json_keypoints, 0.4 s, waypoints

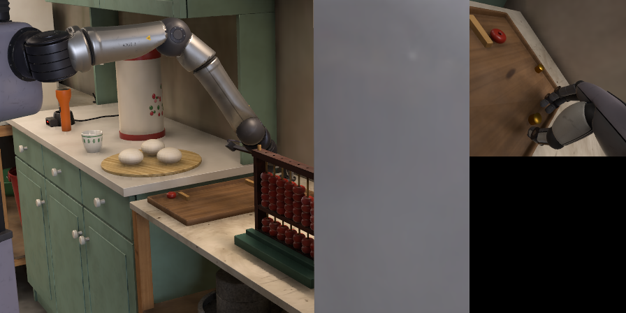R 541 -432 32, 0 0 -100, 96 -26 0, 33, tips 12 17 104, 20 62 106, 5 62 105, -8 34 56. Base. Camera -1053 -1510 628, 77 59 -25, 60 -80 -3
{"arm": {"points": [541.0, -432.2, 152.3, 515.4, -425.4, 32.3, 566.2, -439.3, 32.3], "thumb": [12.4, 16.9, 104.3], "index": [19.7, 62.4, 105.7], "middle": [5.3, 62.0, 105.5], "ring": [-8.3, 33.7, 55.9]}, "base": [0.0, 0.0, 0.000]}

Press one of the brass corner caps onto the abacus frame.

{"arm": {"points": [540.2, -432.0, 144.4, 515.1, -425.5, 24.3, 566.1, -439.4, 24.5], "thumb": [12.6, 16.8, 104.1], "index": [20.2, 61.6, 105.0], "middle": [5.3, 62.2, 104.7], "ring": [-8.3, 33.7, 56.0]}, "base": [0.0, 0.0, -0.001]}
